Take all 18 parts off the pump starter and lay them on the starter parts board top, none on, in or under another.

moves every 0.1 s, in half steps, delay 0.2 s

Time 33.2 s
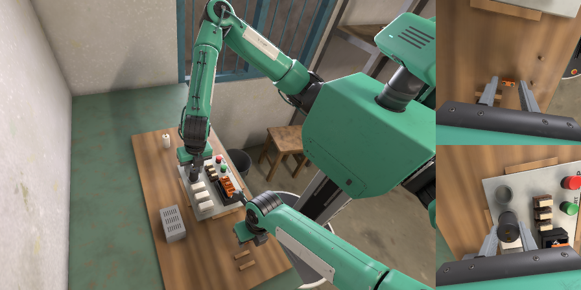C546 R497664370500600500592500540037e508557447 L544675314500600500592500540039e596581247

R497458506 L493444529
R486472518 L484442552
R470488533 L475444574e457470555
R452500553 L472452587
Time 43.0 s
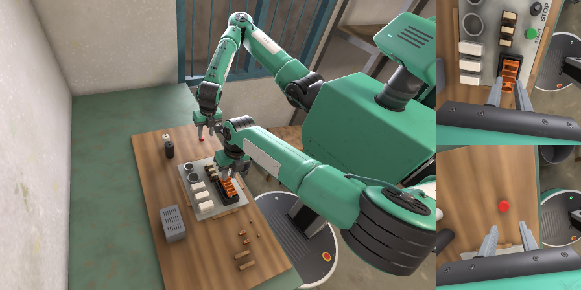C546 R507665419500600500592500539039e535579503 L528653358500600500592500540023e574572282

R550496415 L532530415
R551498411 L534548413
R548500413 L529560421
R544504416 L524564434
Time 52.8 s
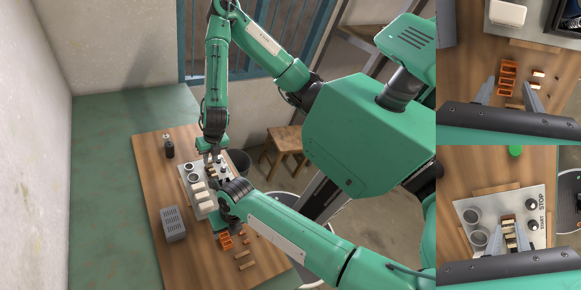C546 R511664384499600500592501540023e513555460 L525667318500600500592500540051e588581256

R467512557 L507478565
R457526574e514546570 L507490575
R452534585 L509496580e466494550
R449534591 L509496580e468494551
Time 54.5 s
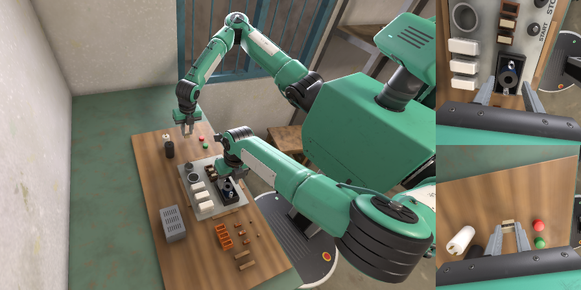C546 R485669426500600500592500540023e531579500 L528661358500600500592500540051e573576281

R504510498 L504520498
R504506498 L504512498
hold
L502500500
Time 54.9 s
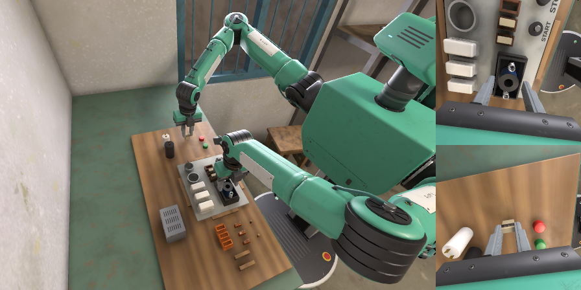C546 R486671426500600500592500540023e530579499 L528665358500600500592500540051e572578281

hold
R502498500500500500516 L502500500500498502480
hold
L502498498500500500500
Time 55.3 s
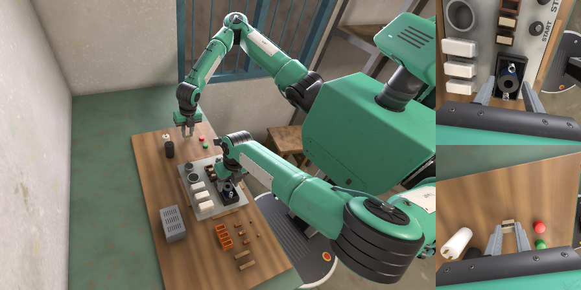C546 R486672426500600500592500540023e530579499 L528666358500600500592500540051e572579282

hold
hold
L504498500
hold
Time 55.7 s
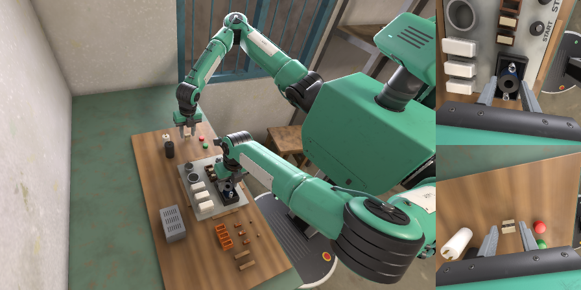C546 R486672426500600500592500540039e530579499 L528666357500600500592500540037e572579282

hold
R502490498 L502490500500500500493
R504478498 L502476500500500500504
R507470493 L502458500
R512466485 L502446500
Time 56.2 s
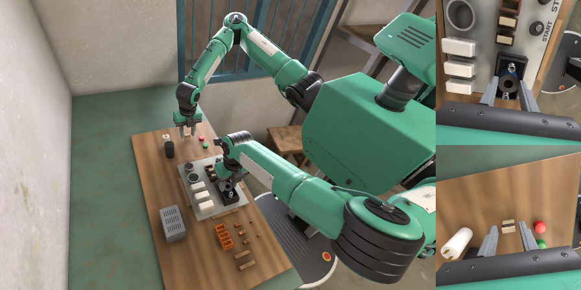C546 R486671426500600500592500540039e530579499 L528665358500600500592500540037e572578282

R520472470 L500440498
R530484451 L501440494
R539494438 L496446481
R544494433 L488460460
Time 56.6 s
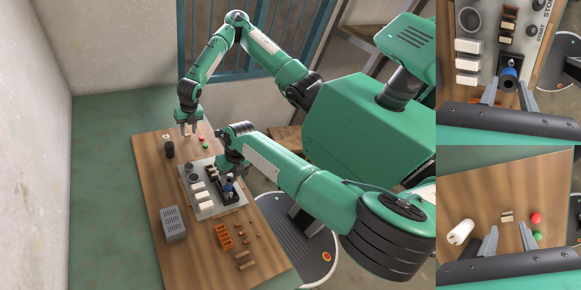C546 R488665423499600500592501540039e530575498 L528655358500600500592500540037e574574281

R546494431 L479476441e518494470
R545498429 L470488426e518502464
R545500429 L465500417e519512460
R545498429 L466514413e517522460
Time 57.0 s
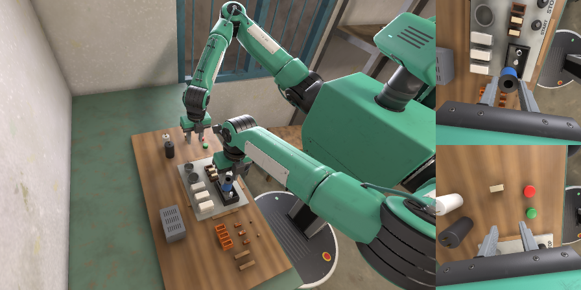C546 R496665409499600500592500540039e523566486 L525647350500600500592500540037e577570276

R545498429 L466528413e512532463
R544498431 L466540413e510536467
R542500434 L467550418e507538473
R539500438 L469556422
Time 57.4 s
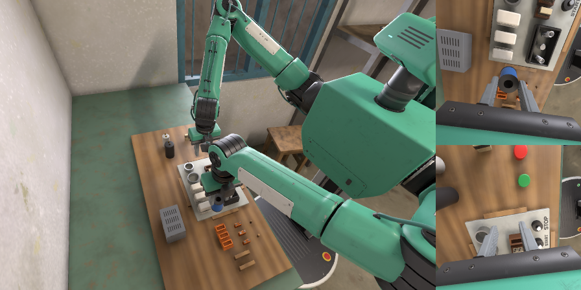C546 R505665393499600500592500539039e516559470 L517650332500600500592500540037e581574267

R532500449 L475550435
R522498466 L485540456
R514498483 L492522479
L499506494
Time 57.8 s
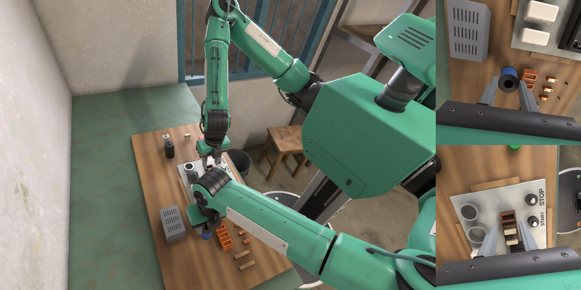C546 R513665380499600500592500539039e512555455 L510662315500600500592500540037e582582262

R504498498 L502498498
hold
L502498498
hold
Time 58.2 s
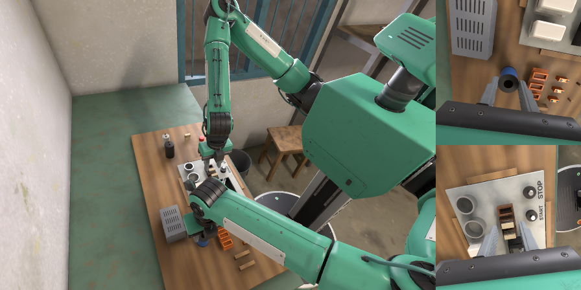C546 R514665378500600500592500539039e512554453 L509665313500600500592500540037e582584261

R502500500
R502510500 L504506500
R500522498 L504512502
R500520498 L502512502
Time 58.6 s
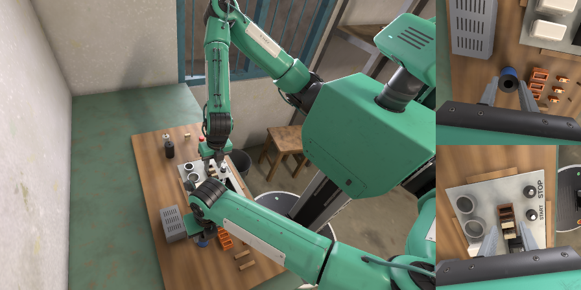C546 R514666378500600500592500540039e511554452 L509665313500600500592500540037e582584261

R502512498 L502508500
L502502500
hold
hold
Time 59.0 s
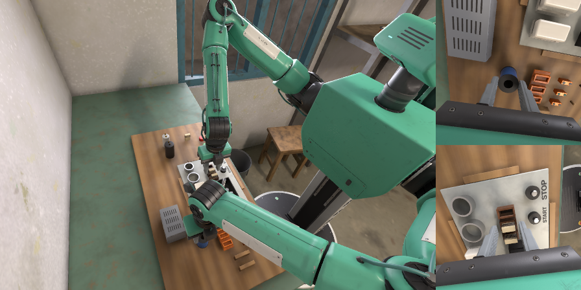C546 R514670378500600500592500540039e510556450 L509668313500600500592500540037e582586262

R502498500500500500478 L502498500500500500516
hold
hold
L504498500
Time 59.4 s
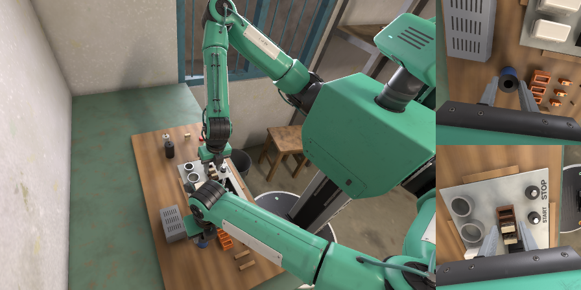C546 R514670378500600500592500540028e510556450 L509668313500600500592500540039e582586262

R502496498 L504498500502500500511
R502484498 L502492500
R502470500 L502486498
R502460500 L502480502
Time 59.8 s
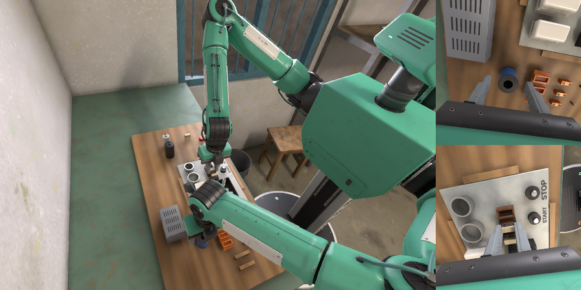C546 R514670378500600500592500540023e510556450 L509668313500600500592500540064e582586262

R502458504 L503480506
R492470513 L502486514
R483488528 L503494525
R470496549 L502498538
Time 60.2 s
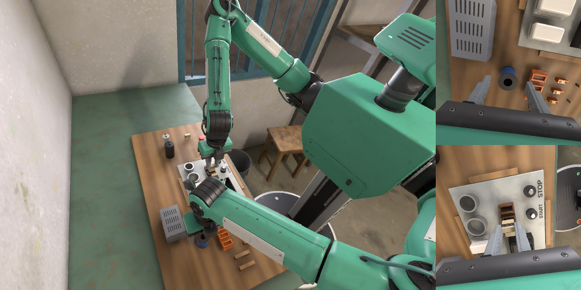C546 R514662378500600500592500540023e513553454 L509665314500600500592500540064e582585262

R460498566 L502500549
R455510579 L505498557
R452524583 L507500559
R452536583 L505500557
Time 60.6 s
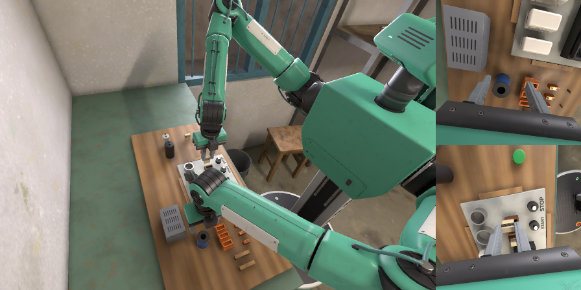C546 R507661388500600499592500540023e516556467 L509664321500600500592500540064e579584266

R450538581 L504498553
R455526577 L505496547
R462508566 L506498537e487494527
R472500547e518528536 L505498525e490494521
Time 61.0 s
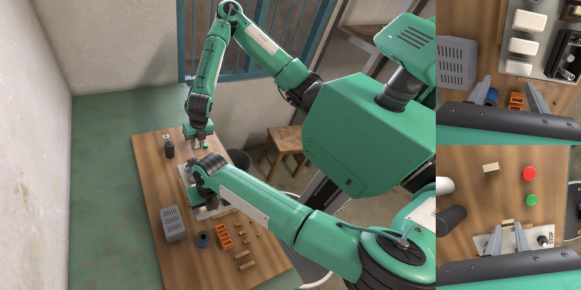C546 R497668406500600499592500540023e521566483 L509664334500600500592500540064e575584272

R485498528 L505496513e495498511
R492496513 Le498504504
L502498502
hold
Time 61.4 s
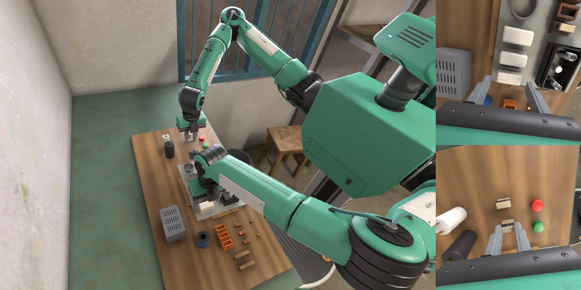C546 R490670416500600499592500540023e525573492 L510664340500600500592500540064e573583276

hold
R504504498 L504514498
R504510498 L504530498
R504510498 L504530498
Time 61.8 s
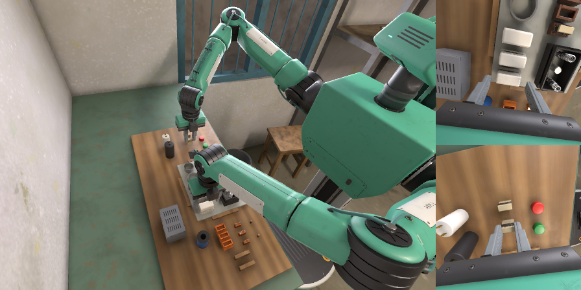C546 R489669417500600500592500540023e526573493 L510664340500600500592500540064e573583277

R502504500 L504518498
R502500500
hold
hold
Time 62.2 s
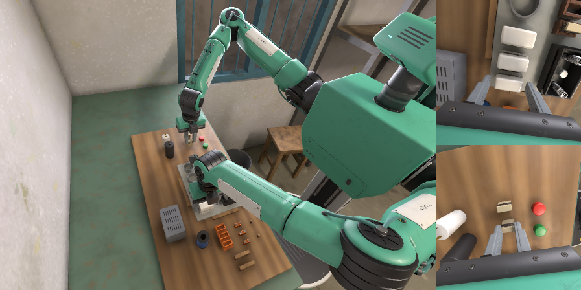C546 R490672417500600500592500540023e525573492 L510670340500600500592500540064e573586277

R504498500500500500516 L502498500500500502477
hold
hold
hold
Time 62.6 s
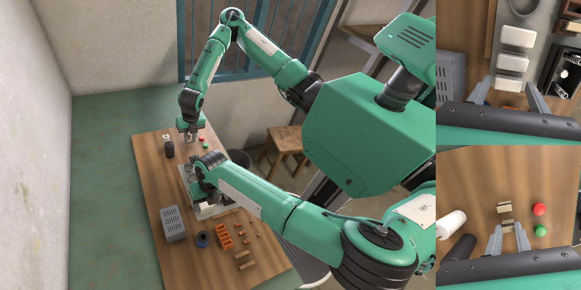C546 R490672417500600500592500540024e525573492 L510670340500600500592500540060e573586276

R502494498 L504496498
R504484498 L504482500
R506472499 L504464500500500500490
R511464489 L504440498
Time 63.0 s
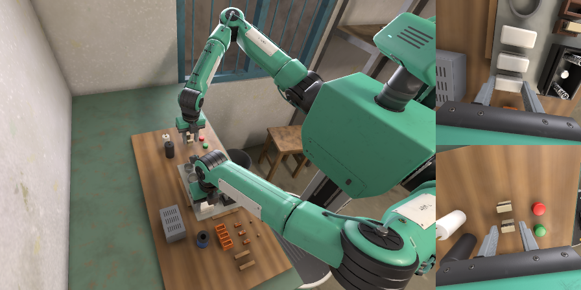C546 R490671417500600500592500540039e525573492 L510670340499600500592500540049e573586276

R517464476 L501428494
R527478455 L491444475
R535494438 L477462451
R543500426 L466480430
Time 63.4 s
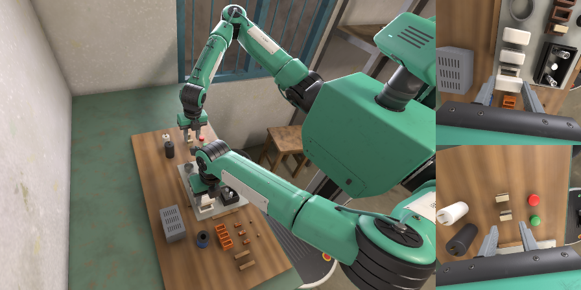C546 R492665413499600500592501540039e526571492 L510658339499600500592501540049e574581276

R549498423 L461492417
R551494421 L460498413
R550494419 L460502413
R548494417 L459516417
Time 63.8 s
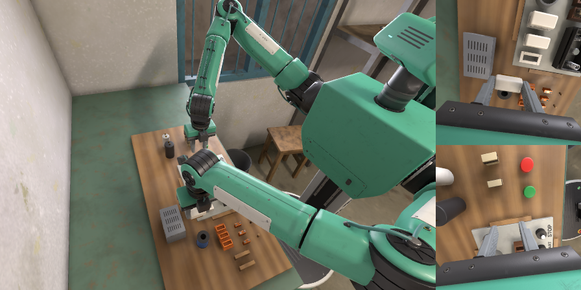C546 R501665398500600500592500540039e519562477 L502655324500600501592500540049e577581271

R550496419 L461530421
R547498425 L469544440
R542500434e478504431 L480550463
R529500455e481516459 L494546485
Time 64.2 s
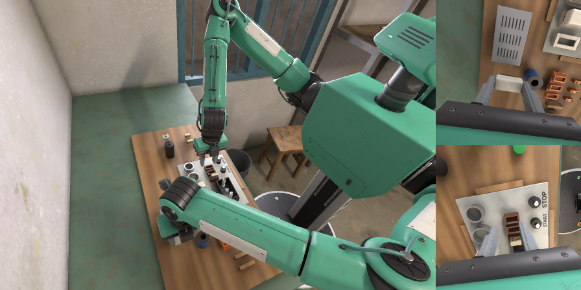C546 R511664380500600500592500540039e513555458 L493660307500600501592500540049e577587269

R519498474e484520482 L502534498
R510496487e491514493 L504516500
L504504500
L504498498500500500500
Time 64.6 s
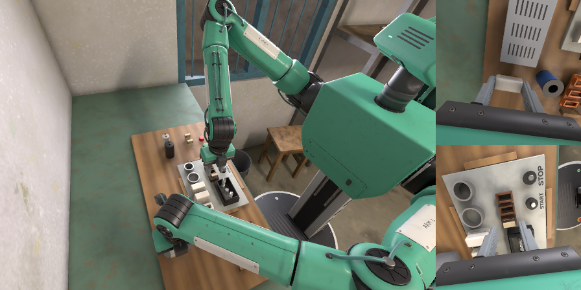C546 R516665372500600500592500540039e509556448 L491669304500600500592500540049e576593269

hold
R502500500 L502498500
R502514500 L502506500
R504526502 L502514498
R504524502 L502514498
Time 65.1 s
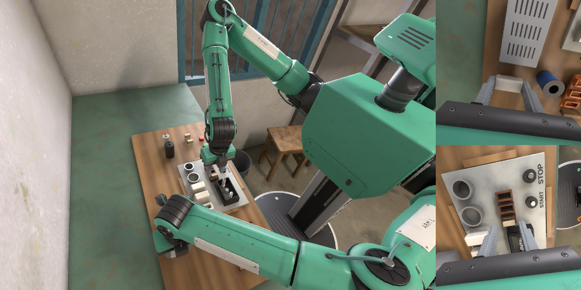C546 R516665371500600500592500540039e509557448 L491669303500600500592500540049e576594269

R504514502 L502506498
hold
hold
hold
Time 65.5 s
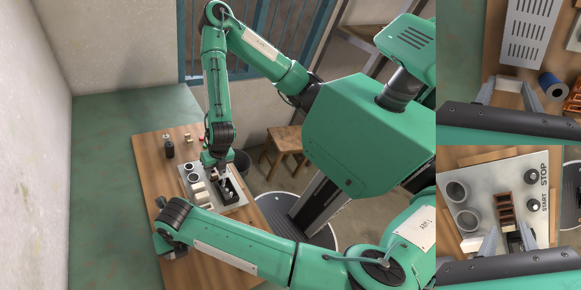C546 R516669372500600500592500540039e507559446 L491672303500600500592500540049e576595269

R502498498500500500478 L504500500500500500516
Le495496507
hold
hold
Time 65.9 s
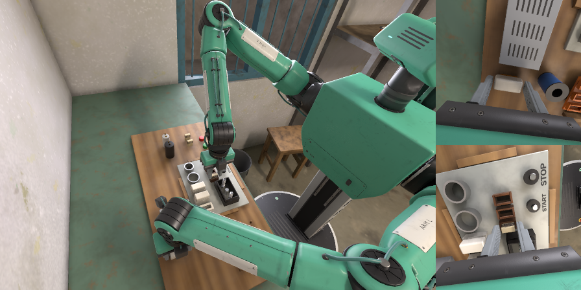C546 R517670372500600500592500540023e507559446 L491672303500600500592500540065e576595269

R502492500 L504490500
R502480500 L504476498
R502466498 L508460503
R502456498 L515448514
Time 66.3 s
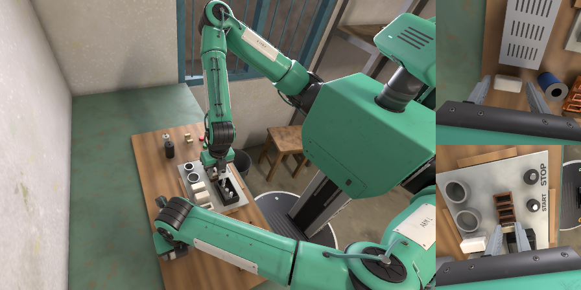C546 R516669372500600500592500540023e507559446 L491671303500600500592500540065e576594269

R497462506 L529452531500500500463
R490478519 L548472552
R480492536 L562488570
R470498553 L567496582
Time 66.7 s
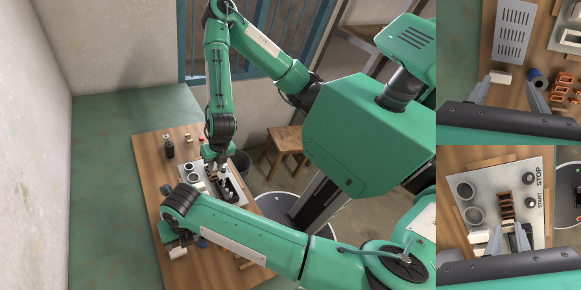C546 R516661373500600500592500540023e510556450 L495662308500600500592500540054e577588268

R460498566 L570496587
R455496575 L574498587
R453502577 L575496585
R451514577e522544575 L575498585e492480521
